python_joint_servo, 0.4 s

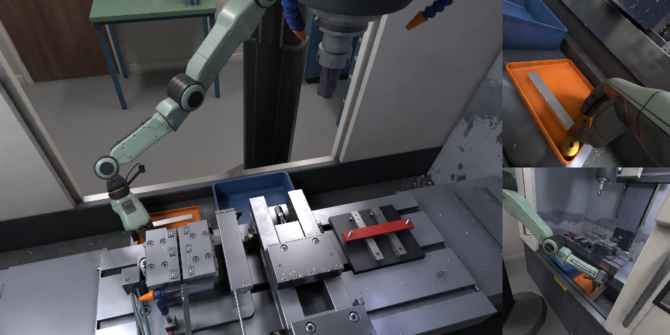R joints 24 45 29 39 -74 -95, 701 -141 765, 0 1 -100, 50 86 0, 36, tips 20 29 149, 31 84 150, 8 84 150, -13 48 80. Torso joints 669. Base. Camera 1119 414 1730, -64 -26 -73, -39 92 2
arm.servo_j([0.421, 0.784, 0.511, 0.675, -1.293, -1.653])
arm.gripper.move(0.036)
arm.move_thumb(0.020, 0.029, 0.149)
arm.move_index(0.031, 0.084, 0.150)
arm.move_middle(0.008, 0.084, 0.150)
arm.move_ring(-0.013, 0.048, 0.080)
torso.move(0.669)
base.move(0.000, 0.000, 0.000)

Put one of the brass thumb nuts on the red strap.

arm.servo_j([0.422, 0.782, 0.509, 0.675, -1.289, -1.658])
arm.move_thumb(0.020, 0.030, 0.149)
arm.move_index(0.031, 0.083, 0.150)
arm.move_middle(0.008, 0.083, 0.150)
